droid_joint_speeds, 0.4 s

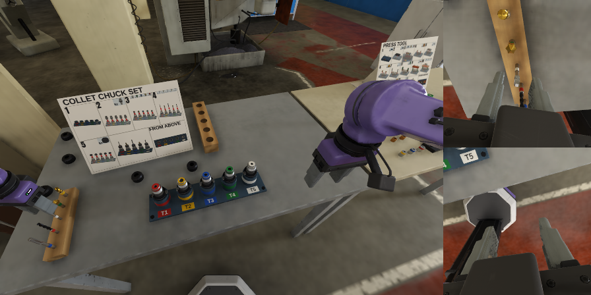R joints 154 68 50 131 -25 -113 81, 356 -247 1104, 1 0 -100, 19 -98 0, 59. L joints 112 111 73 115 -55 -118 44, 337 526 966, 1 0 -100, -2 -100 0, 36. Torso joints 762. Base. Head 0 49. Camera 128 0 1475, 66 0 -75, 0 -100 0

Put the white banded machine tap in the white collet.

[0.00, 0.00, 0.00, 0.00, 0.00, 0.00, 0.00, 0.37, 0.00, 0.02, -0.05, 0.01, -0.06, 0.06, -0.04, 0.64, 0.000, 0.000, 0.000, 0.000, 0.00, 0.00]
